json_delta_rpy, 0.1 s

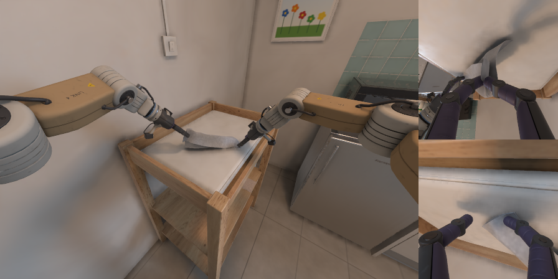R 648 -281 927, 59 16 -79, -56 79 -26, 46, tips 0 -32 146, 0 31 147. L 620 -4 1009, 31 -58 -75, 86 51 -5, 0, tips 0 1 143, 0 -11 149. Head -10 33. Camera 118 -17 1305, 82 -15 -55, -17 -98 0

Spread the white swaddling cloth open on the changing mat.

{"right": {"position": {"x": -0.9, "y": 2.7, "z": 11.2}, "rotation": {"roll": 0.8, "pitch": 0.0, "yaw": -1.4}, "grip": 0.38}}
